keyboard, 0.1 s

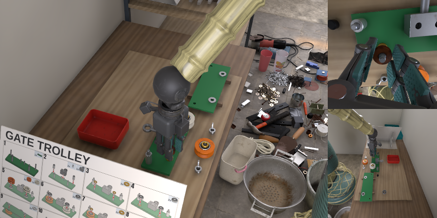R 24 798 633, 0 100 0, 67 0 74, 29. Camera 875, 1 72 70, 100 -1 0

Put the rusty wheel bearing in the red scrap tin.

> r1 q12 x20
